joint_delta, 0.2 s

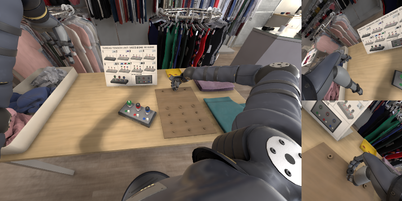R joints 103 74 -125 94 61 -39 53, 557 -480 30, 0 0 -100, 97 -25 0, 19, tips 15 31 124, 24 64 126, 6 64 125, -10 42 57, -21 41 52. L joints 90 6 -41 78 39 -115 43, 609 47 378, 0 0 -100, -100 0 0, 96, tips 15 12 123, 21 -106 124, 4 -106 125, -13 -107 122, -28 -104 102. Torso joints 653. Base. Camera 120 -38 543, 59 -32 -74, -47 -88 0

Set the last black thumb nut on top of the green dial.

R507503505503507491492485t500508498i499495499m500497499r500501499l500499500 B500500500
